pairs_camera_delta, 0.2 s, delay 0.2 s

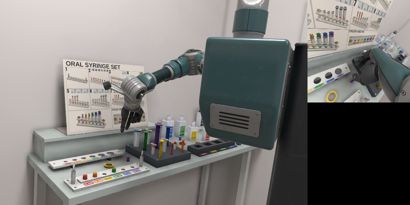R -121 101 1049, -28 92 27, 17 -23 96, 23, tips 15 28 125, 23 66 126, 7 66 125, -10 40 66, -21 39 60. Base. Camera 411, 10 -98 -15

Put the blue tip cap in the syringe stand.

position x=+48 y=-15 z=+90 rotation rx=+0.8 ry=+15.4 rz=+6.0 thumb thumb_x=+0 thumb_y=+1 thumb_z=+0 index index_x=+0 index_y=+0 index_z=+0 middle middle_x=+0 middle_y=+0 middle_z=+0 ring ring_x=+0 ring_y=+0 ring_z=-1 little little_x=+0 little_y=+0 little_z=+0 | base forward=+0 left=+0 turn_left=+0.0
